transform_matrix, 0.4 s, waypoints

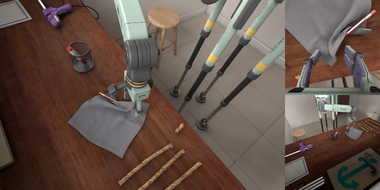R 435 495 788, 1 -2 -100, 51 -86 2, 68. Camera 409 791 1312, 0 -54 -84, -98 -16 10
matrix: 0.860 0.510 0.013 0.435 0.511 -0.860 -0.018 0.495 0.002 0.023 -1.000 0.788; gripper: 0.068

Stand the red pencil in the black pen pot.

matrix: 0.960 0.281 0.005 0.450 0.281 -0.960 0.000 0.490 0.005 0.002 -1.000 0.816; gripper: 0.061
